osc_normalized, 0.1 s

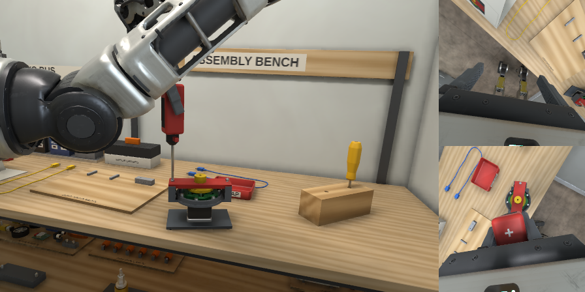R 263 -357 1122, 8 -38 -92, -98 -21 0, 42. L 454 99 1138, 0 0 -100, 0 -100 0, 110. Base. Camera -356 -295 1176, 94 -26 -22, -25 -97 5

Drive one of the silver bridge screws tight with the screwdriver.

[0.000, -0.001, 0.012, 0.000, 0.000, 0.000, 0.42, 0.000, 0.000, 0.000, 0.000, 0.000, 0.000, -1.00, 0.000, 0.000, 0.000]
